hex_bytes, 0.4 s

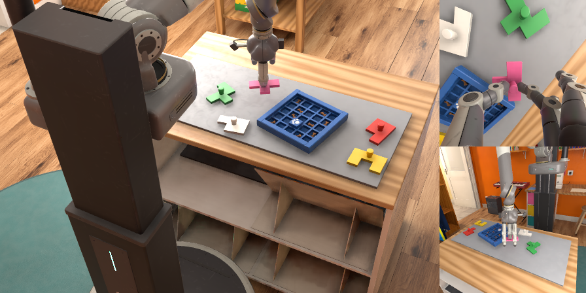R 78 1070 1452, 1 100 8, 6 -8 100, 13, tips 0 -18 175, 30 94 177, 0 18 178, -30 94 177. Camera 1170, -4 69 73, 100 6 0

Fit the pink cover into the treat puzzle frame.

50B6017E47E187E1BDFFF800800800800800800800800800800800800
